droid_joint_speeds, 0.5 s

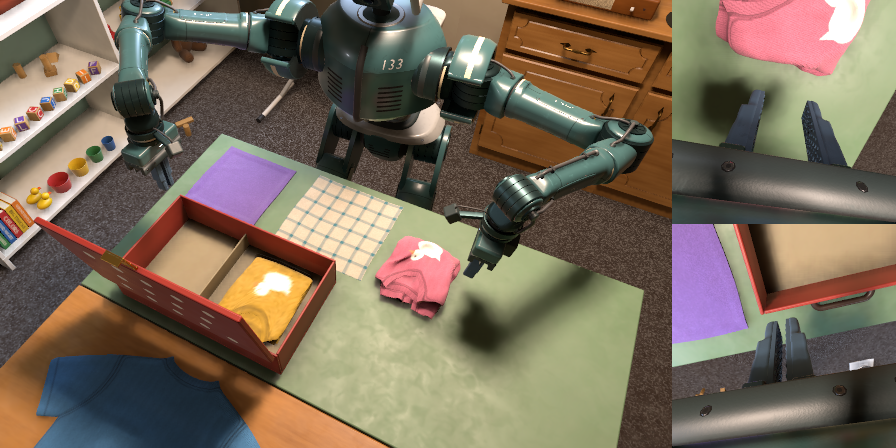R joints 116 57 -106 97 -76 91 -49, 475 -304 155, 5 3 -100, 100 -6 5, 6. L joints 92 76 -82 112 101 -95 -54, 392 338 111, -1 -14 -99, -100 2 0, 37. Torso joints 285. Base. Camera 995 317 946, -56 -25 -79, -39 92 -1

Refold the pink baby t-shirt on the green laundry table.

[0.06, -0.16, 0.01, 0.29, 0.12, -0.10, 0.41, 0.91, -0.01, -0.09, 0.01, -0.13, 0.00, 0.00, -0.04, 0.66, -0.003, 0.000, 0.000, 0.000]
